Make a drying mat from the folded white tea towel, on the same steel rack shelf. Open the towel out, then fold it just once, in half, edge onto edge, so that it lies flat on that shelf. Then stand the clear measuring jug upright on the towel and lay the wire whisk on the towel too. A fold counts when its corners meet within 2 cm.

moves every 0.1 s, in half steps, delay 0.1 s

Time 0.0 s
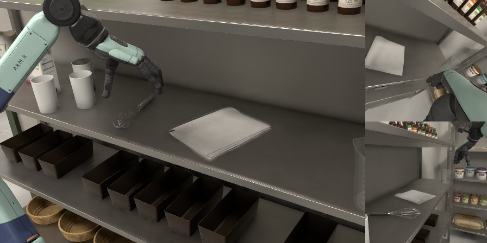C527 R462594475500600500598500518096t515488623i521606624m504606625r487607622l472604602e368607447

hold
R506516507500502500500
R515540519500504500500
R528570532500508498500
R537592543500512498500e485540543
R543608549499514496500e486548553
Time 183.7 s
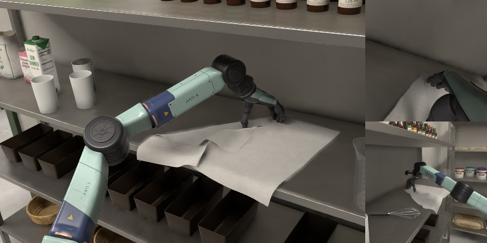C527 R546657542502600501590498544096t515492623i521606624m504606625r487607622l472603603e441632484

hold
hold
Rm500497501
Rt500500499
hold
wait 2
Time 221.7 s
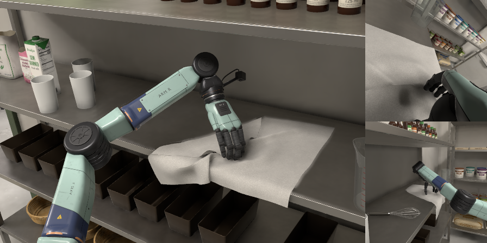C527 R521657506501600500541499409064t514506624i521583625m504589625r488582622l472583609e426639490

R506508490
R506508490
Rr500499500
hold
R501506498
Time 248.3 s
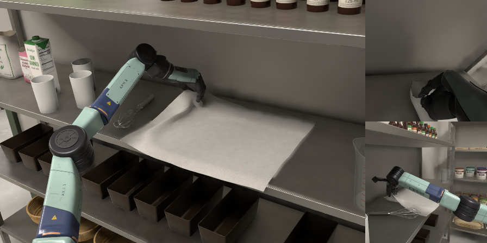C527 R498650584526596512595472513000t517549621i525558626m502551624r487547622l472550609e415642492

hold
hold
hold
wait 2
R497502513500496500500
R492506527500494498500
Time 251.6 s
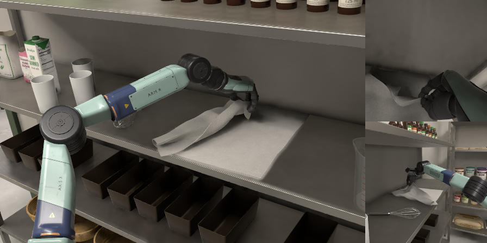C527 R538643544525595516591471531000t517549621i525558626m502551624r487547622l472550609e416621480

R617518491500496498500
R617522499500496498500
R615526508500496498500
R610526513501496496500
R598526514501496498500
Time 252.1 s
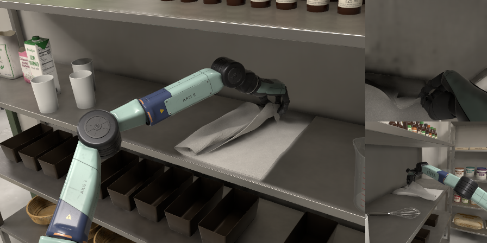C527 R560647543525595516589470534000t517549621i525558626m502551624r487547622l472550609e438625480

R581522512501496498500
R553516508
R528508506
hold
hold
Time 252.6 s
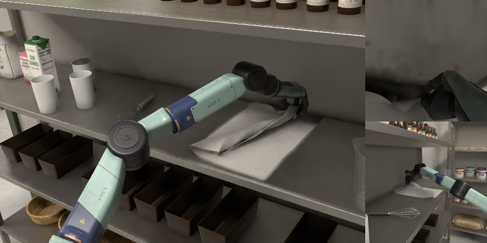C527 R573651545526595517588469536000t517549621i525558626m502551624r487547622l472550609e455633478

hold
hold
R512504497501500498500
R524508496501500496500
R536514496503500493500
R538516495502500491500
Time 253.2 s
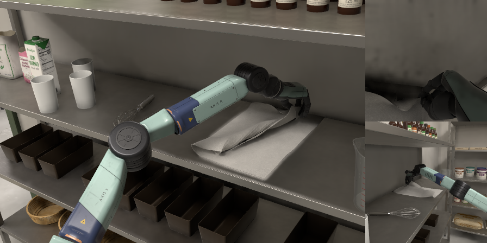C527 R575651545528595517588468535000t517549621i525558626m502551624r487547622l472550609e456634478

R538516497504500491500
R536514496502500491500
R528510497503500493500
hold
hold
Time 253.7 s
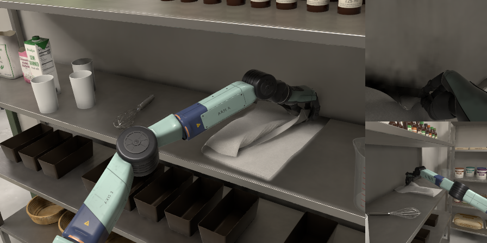C527 R582654545532593519586463535000t517549621i525558626m502551624r487547622l472550609e460637477

hold
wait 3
R494502501
R488506503
R482508504
R481508507
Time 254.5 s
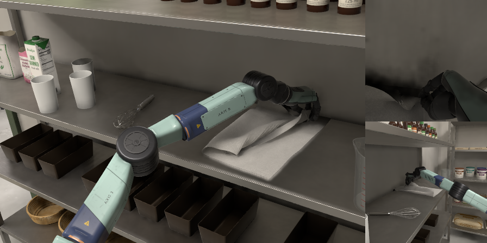C527 R582654545533592519586462535000t517549621i525558626m502551624r487547622l472550609e460637478

hold
hold
hold
hold
Rt504527483i494476489
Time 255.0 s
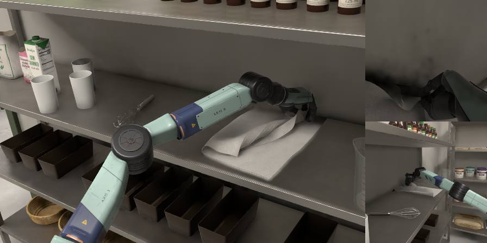C527 R579655545533592519586462535000t517549621i525558626m502551624r487547622l472550609e457637479

Rt502516491i495484493m502498498r500506500l499505501
R500502500t499492501i497500498m500511501r499518502l498512501
Rt498474503i496513499m500518501r500526501l499522500
Rt497470504i498512499m501517501r500518499l501519499
Rt499475503i498513500m502514501r501510498
Rt499482501i499505500m501506500l501505499
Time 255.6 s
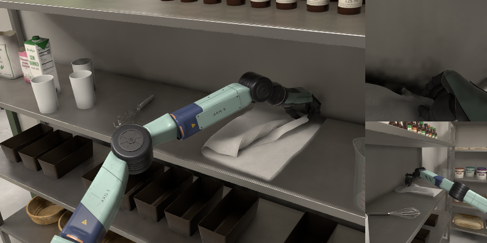C527 R579655545533592519586462535024t515530623i521570626m503568625r487571622l472572610e457636479

Rt499484501i500501500
Rt499485501
Rt499486501
Rt499486502
R500508500498500500500
hold
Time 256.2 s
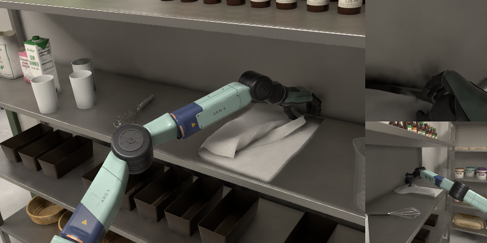C527 R579654545533592519586462535035t515522623i521573626m504573625r488573622l472574609e457636479

hold
hold
R496490499
R490470494
R481452488
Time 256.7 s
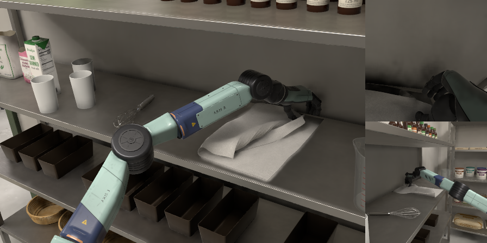C527 R579653545533593519586463535039t515518624i521573626m504573625r488573622l472574609e457636479

R473442482500498502500t500496501
R463444474499500506500t501507500
R459448467498500509500t501510499
R457456467496500511500t501509499
R460464470494500510500
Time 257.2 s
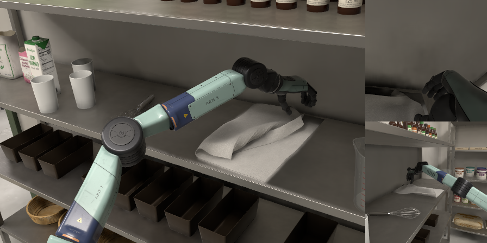C527 R573643541530594518587465535039t515518625i521573626m504573625r488573621l472574609e453630477

R472476478496500507500t500502500
hold
hold
hold
hold
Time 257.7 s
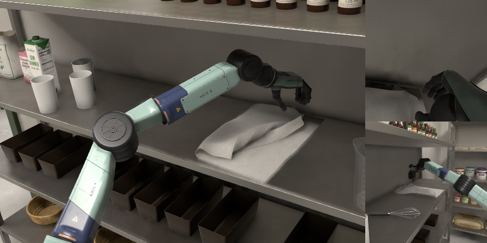C527 R568639537526595516588469536036t515521624i521573626m504573625r488573621l472574609e449625476

hold
R490502509501504504500t500488500i500512500m500512500r500512500l501513500
R479504515502508508500t500476500i500524500m500520501r500521500l500522497
R471508523502510510500t500471499i500528499m500529500r500530500l499526493
R467508524502512510500t500477498m500524500r500522500l500518493
R465508527502512510500
R465508527502512510500i500505499r500504499
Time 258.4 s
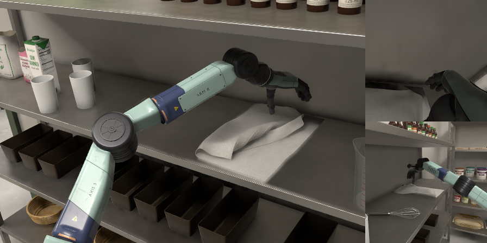C527 R565640540523596516591473532093t515492624i521601625m504601626r487603622l471601604e448626477

R465510527503512512500
R465510527503512512500r500501500
R465510527503512512500
R465510525503512512500
R467512524501510512500
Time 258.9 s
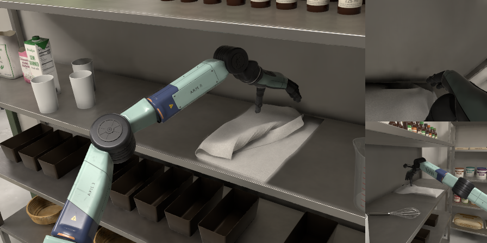C527 R558642545517597516595479524096t515488623i521606624m504607626r487607622l472605602e446628480

R469514524499510513500
R473516523498510511500
R476520520496508511500
R480524519496506511500
R485526516496506511500
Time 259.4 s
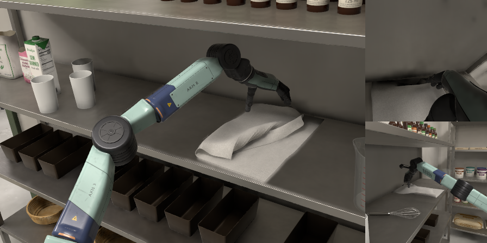C527 R551645550511598515598486517096t515488623i521606624m504607626r487607622l472605602e447631481

R489528513495504512500
R492530510494504510500
R494530508494502510500
R495530505494500508500
R499528502496500507500
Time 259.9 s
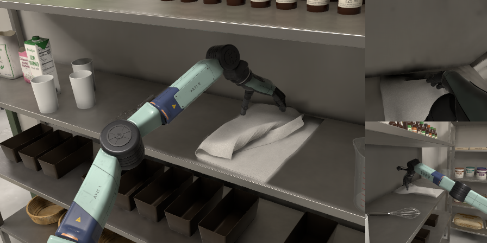C527 R549650552505599512599494514096t515488623i521606624m504607626r487607622l472605602e451634481

R499528502495500505500
R500520502
hold
R500504500498500500500
hold
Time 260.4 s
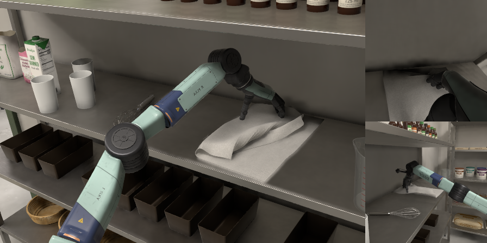C527 R548655553501600509599498514096t515488623i521606624m504607626r487607622l472605602e453636481

R500500500
hold
hold
R500502500
R500508500
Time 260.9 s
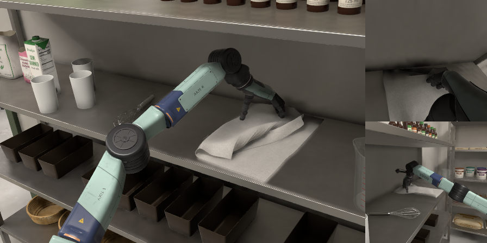C527 R548655553501600508599498514096t515488623i521606624m504607626r487607622l472605602e454637481

R500514500
R500518502
R500518502
R500520502
R500518502m500499500
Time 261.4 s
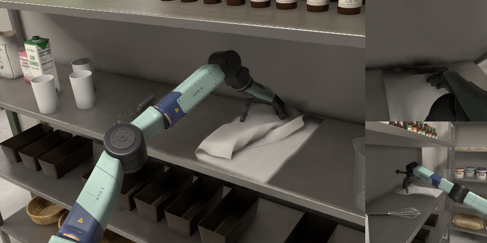C527 R549657553502600508599497514096t515487623i521606624m504607625r487607622l472605602e452637482

hold
hold
R493516489499504502500
R479514464499512502500t500502501m500499501
R464514435499520504500
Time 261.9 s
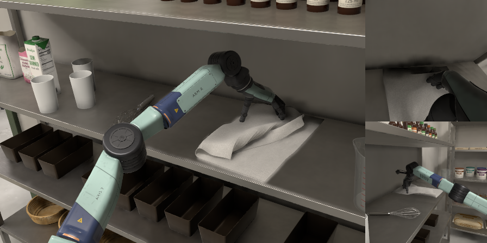C527 R548657552502600508599497514096t516487623i521606624m505608624r487607622l472605602e452637482

R452514413499528504500
R451516405499534502500t498501500m499495501
R455518408499540502500t497501500m498494502
R462518417499544502500
R467518423499548502500m497493502
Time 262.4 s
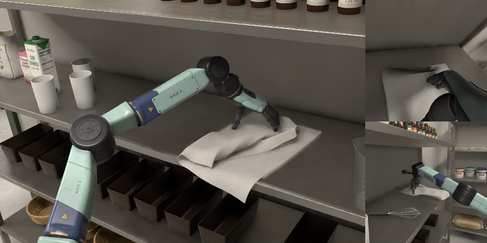C527 R540657537503600508600498494096t516487623i521606624m506609624r487607622l472605602e432631486

R471518429497550503500
R473518430497550505500t497502500m497492502
R474518432497550505500
R474518432499550504500m497493502
R474518434499552504500t498502501m497492503
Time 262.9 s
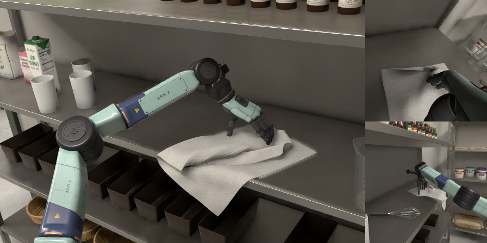C527 R535657523505600506593498463096t515487622i521606624m505608624r487607622l472605602e423633488

R472518433499552504500
R467518430499552504500
R458518426501550504500t499503501m496492502
R451518425501550504500t499504501
R447518426501548504500
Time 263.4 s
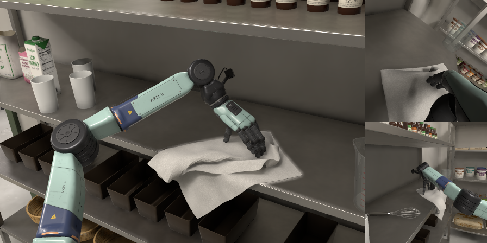C527 R529657510508600504576497435096t515486622i521606624m504606625r487607622l472605602e418636490

R451518432501544504500
R457516440501538504500t498504501
R467516455501528504500t498504501m498495502
R479516474501518506500
Rt499505501m498496501
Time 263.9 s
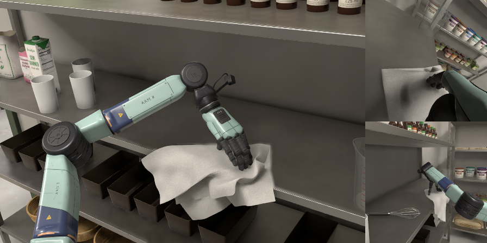C527 R521657498508600502557497418096t515487623i521606624m503604626r487607622l472605602e412637490

Rm498496501
Rt499505501m498497501
hold
Rt500505501
Rt500505501m499498501
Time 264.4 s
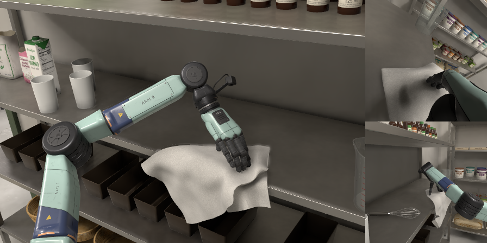C527 R520657497507600501555497417096t514488623i521606624m503605625r487607622l472605602e412637490

Rt500506501
hold
hold
Rt500501500m499498502
hold
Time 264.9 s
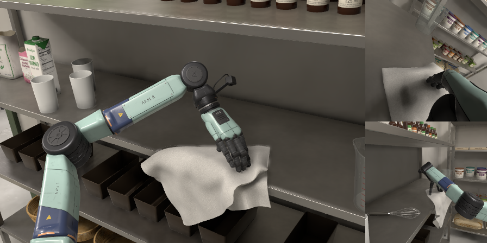C527 R520657497507600501555498417096t515492623i521606624m504605625r487607622l472605602e412637490

hold
Rt501500500m499499501
hold
hold
Rt501501500
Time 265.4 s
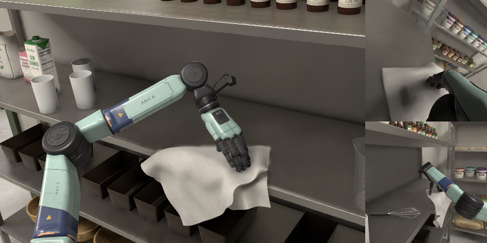C527 R520657497507600501555497417096t515491623i521606624m504605626r487607622l472605602e412637490

Rm499500501
hold
hold
Rt502501500
Rm499500500
